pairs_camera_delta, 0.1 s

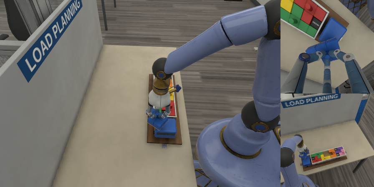R 75 90 793, -1 69 72, -1 72 -69, 10, tips 0 -13 146, 11 6 146, -12 7 146. Base. Camera 803, 1 -69 -72

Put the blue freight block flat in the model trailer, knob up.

position x=+8 y=-35 z=+33 rotation rx=+0.4 ry=+9.0 rz=+9.4 grip=-10 thumb thumb_x=+0 thumb_y=+15 thumb_z=-8 index index_x=-18 index_y=-10 index_z=-12 middle middle_x=+18 middle_y=-11 middle_z=-12
